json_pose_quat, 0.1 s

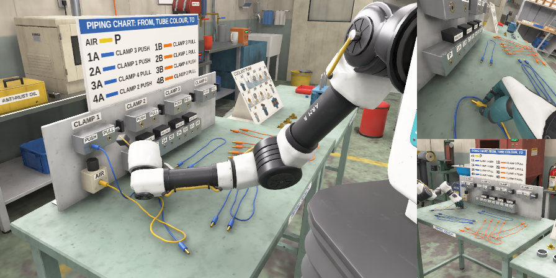R 363 -595 17, 25 -28 -93, -76 -65 -1, 0, tips 16 36 125, 16 56 126, 7 45 63, -10 42 57, -21 42 51. Base. Camera 374 247 528, -18 -91 -38, -98 20 1
{"arm": {"position": [0.363, -0.595, 0.017], "rotation": [0.076, 0.892, -0.410, 0.174], "gripper": 0.000, "thumb": [0.016, 0.036, 0.125], "index": [0.016, 0.056, 0.126], "middle": [0.007, 0.045, 0.063], "ring": [-0.010, 0.042, 0.057], "little": [-0.021, 0.042, 0.051]}, "base": [0.000, 0.000, 0.000]}

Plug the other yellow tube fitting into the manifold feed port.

{"arm": {"position": [0.364, -0.595, 0.020], "thumb": [0.016, 0.046, 0.122], "index": [0.017, 0.047, 0.123], "ring": [-0.010, 0.042, 0.056]}}
